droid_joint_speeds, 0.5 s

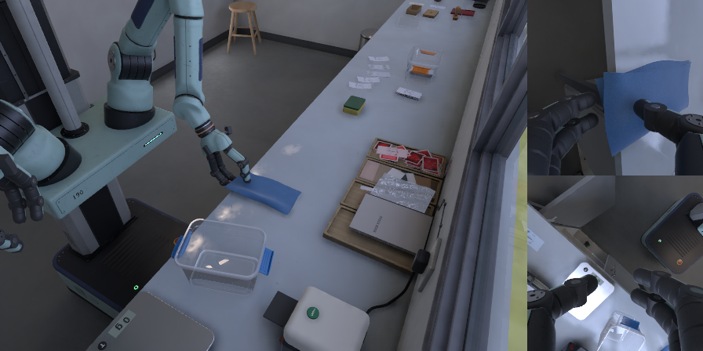R joints -3 -1 -11 106 -46 86 -158, 440 -400 294, 0 0 -100, -65 76 0, 44, tips 0 -34 176, 15 32 178, -15 32 178. L joints -21 38 -11 143 42 -42 168, 521 148 6, 57 0 -82, 82 0 57, 47, tips 0 36 176, 15 -34 178, -15 -34 178. Torso joints 461. Camera 1009 -528 773, -37 64 -67, 87 50 0

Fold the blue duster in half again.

[0.00, 0.00, 0.00, 0.00, 0.00, 0.00, 0.00, 0.71, 0.000, 0.000, 0.000, 0.000, 0.000, 0.000, 0.000, 0.000, 0.000, 0.02, -0.03, 0.03, -0.01, 0.04, 0.02, -0.07, 0.81, 0.000, -0.014, 0.000, 0.000, 0.013, 0.000, 0.000, 0.013, 0.000, -0.001]
